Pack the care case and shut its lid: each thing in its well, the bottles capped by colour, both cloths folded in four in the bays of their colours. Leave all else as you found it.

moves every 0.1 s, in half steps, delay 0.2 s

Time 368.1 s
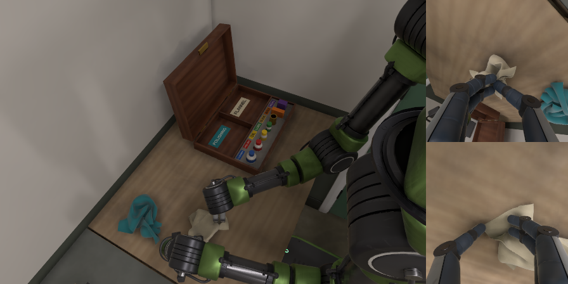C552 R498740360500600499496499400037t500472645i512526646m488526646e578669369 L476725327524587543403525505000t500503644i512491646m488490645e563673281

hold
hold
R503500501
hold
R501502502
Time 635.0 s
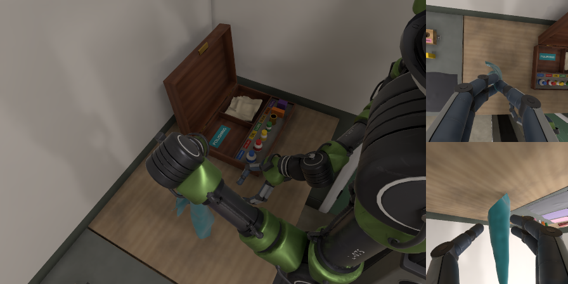C552 R517701358428567481526500403045t500468645i512530646m488532647e629643402 L478655346480596521553493584000t500506647i512495647m488495649e546649288

L506500499507530528500
L506502499504530527500
L506502499503528528500
L505502497503528528500
L505500497503528528500
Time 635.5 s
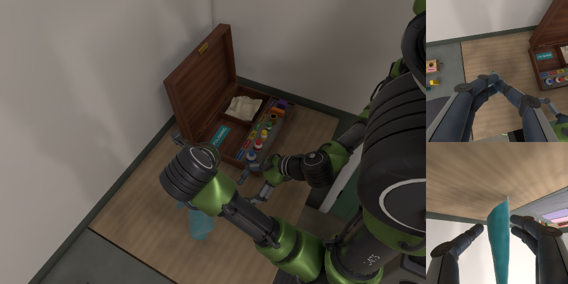C552 R517701358428567481526500403045t500468645i512530646m488532647e629643402 L479656347464586536573502568000t500505647i512495647m488495649e554649284

L506500499500528527500
L507500501498526528500
L507502501498524528500
L506502499498524528500
L504500500496524529500
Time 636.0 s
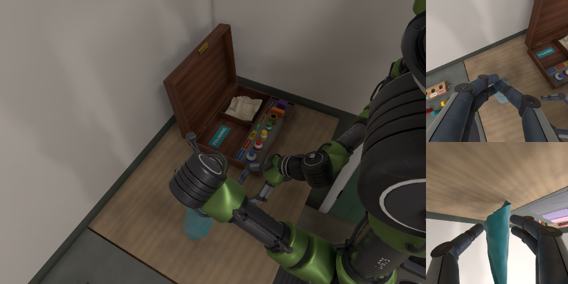C552 R517701358428567481526500403045t500468645i512530646m488532647e629643402 L479656347455578544584519552000t500505647i512495647m488495649e559648282

L504500500495524530500
L504500500494524528500
L504502500493522526500
L507500501492522524500
L505500502490522525500
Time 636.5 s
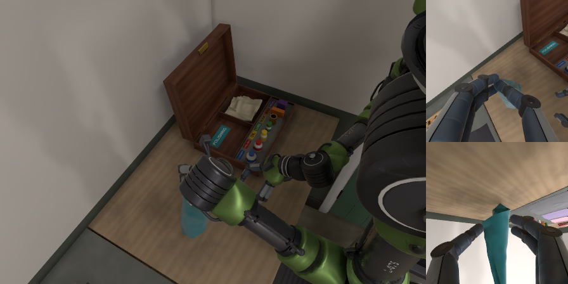C552 R517701358428567481526500403045t500468645i512530646m488532647e629643402 L480656347448569551586538535000t500505647i512495647m488495649e564647279

L504500500489520523500
L504500500490518521500
L504500500490514516500
L504500500493512513500
L503500501494508510500
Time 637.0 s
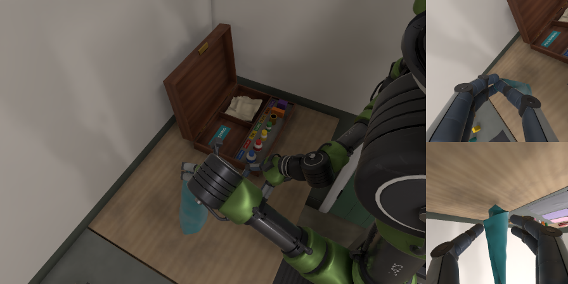C552 R517701358428567481526500403045t500468645i512530646m488532647e629643402 L480656348445563555582554519000t500505647i512495647m488495649e566647277

L502500499496506509500
hold
hold
hold
hold
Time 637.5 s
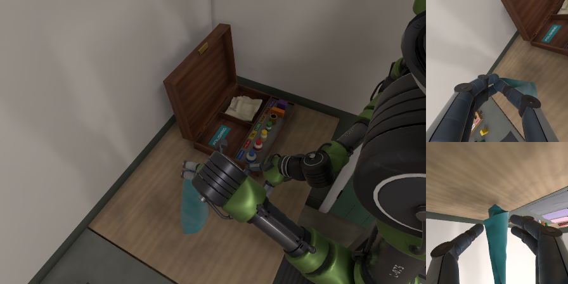C552 R517701358428567481526500403045t500468645i512530646m488532647e629643402 L481656348444562555579560513000t500505647i512495647m488495649e567646276

hold
hold
L502498499499502503500
L502498499497504504500
L502500499495508507500
L503500501494510510500
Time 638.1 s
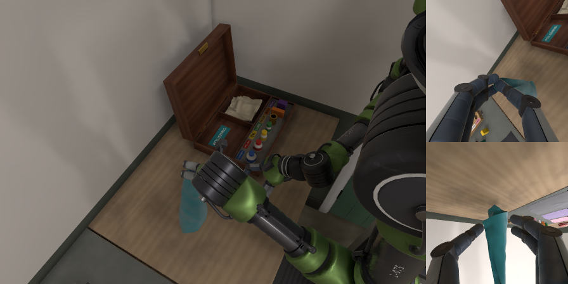C552 R517701358428567481526500403045t500468645i512530646m488532647e629643402 L481656348444561555578561512000t500505647i512495647m488495649e567646276

L503500501492512515500
L503500501490514516500
L503500501487516520500
L504500500485520523500
L504500500483520524500
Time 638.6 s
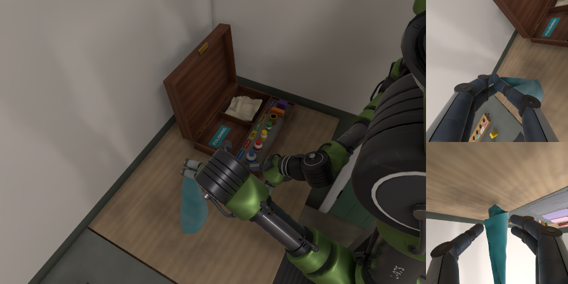C552 R517701358428567481526500403045t500468645i512530646m488532647e629643402 L481656348443559557573569502000t500505647i512495647m488495649e567646275

L505500502483520524500
L505500502480520523500
L504500503480520523500
L503498501480520523500
L503500501480520523500
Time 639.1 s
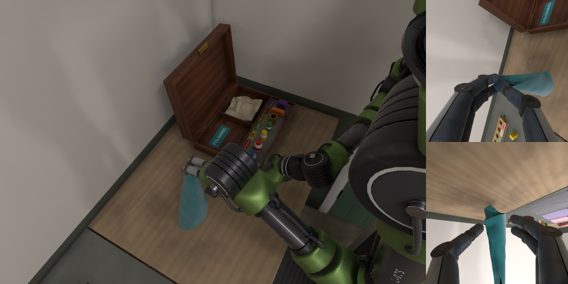C552 R517701358428567481526500403045t500468645i512530646m488532647e629643402 L481656348441557558560578484000t500505647i512495647m488495649e567646273

L503500501480520523500
L504500500480520523500
L504498500479520521500
L504498500479518521500
L504500503479518521500
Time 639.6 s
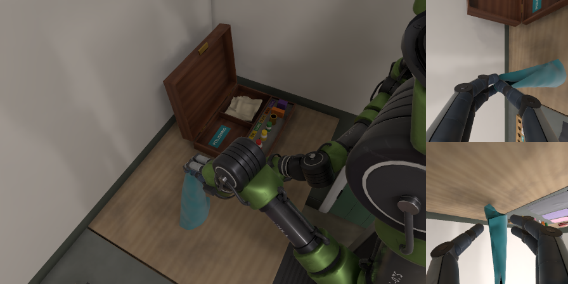C552 R517701358428567481526500403045t500468645i512530646m488532647e629643402 L482656349440555559540584462000t500506647i512495647m488495649e567646270

L504500503479518520500
L504500503477520521500
L504500503477520521500
L504500503477520521500
L504498500478520518500
